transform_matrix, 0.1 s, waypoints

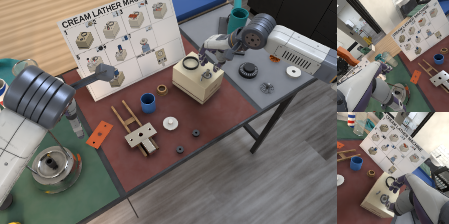R 655 -361 155, 3 3 -100, 97 26 4, 30, tips 15 24 124, 24 69 125, 7 70 125, -10 40 66, -21 39 60. L 604 103 309, 0 0 -100, -100 0 0, 96, tips 15 12 123, 21 -106 124, 4 -106 125, -13 -107 122, -28 -104 102. Camera 227 82 794, 45 -29 -84, -54 -84 0
right matrix: -0.259 0.965 0.030 0.655 0.966 0.258 0.034 -0.361 0.025 0.037 -0.999 0.155; gripper: 0.030; thumb: 0.015 0.024 0.124; index: 0.024 0.069 0.125; middle: 0.007 0.070 0.125; ring: -0.010 0.040 0.066; little: -0.021 0.039 0.060
left matrix: 0.001 -1.000 -0.001 0.604 -1.000 -0.001 0.000 0.103 0.000 0.001 -1.000 0.309; gripper: 0.096; thumb: 0.015 0.012 0.123; index: 0.021 -0.106 0.124; middle: 0.004 -0.106 0.125; ring: -0.013 -0.107 0.122; little: -0.028 -0.104 0.102

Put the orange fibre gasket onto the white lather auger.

right matrix: -0.273 0.962 0.001 0.651 0.962 0.273 0.005 -0.336 0.004 0.002 -1.000 0.184; gripper: 0.031; thumb: 0.016 0.024 0.124; middle: 0.006 0.070 0.125; ring: -0.010 0.041 0.064; little: -0.021 0.040 0.059
left matrix: 0.001 -1.000 0.000 0.604 -1.000 -0.001 -0.001 0.103 0.001 0.000 -1.000 0.309
